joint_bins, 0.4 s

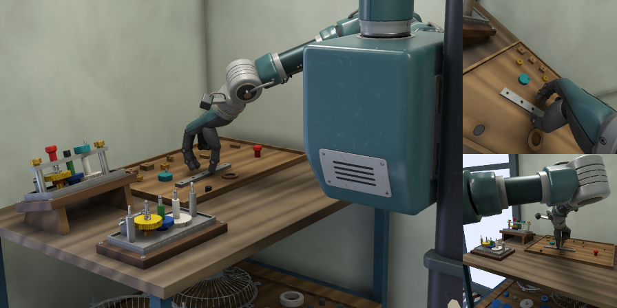R joints 103 54 -122 95 -116 41 -126, 628 -248 34, 1 0 -100, 100 5 1, 33, tips 15 23 124, 24 71 125, 6 71 125, -10 41 66, -22 39 59. Torso joints 628. Camera -471 956 518, 62 -74 -27, -77 -64 -3

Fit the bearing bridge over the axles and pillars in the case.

126 128 128 129 124 127 132 89 128 128 128 128 128 128 128 128 128 128 128 128 128 128 128 128
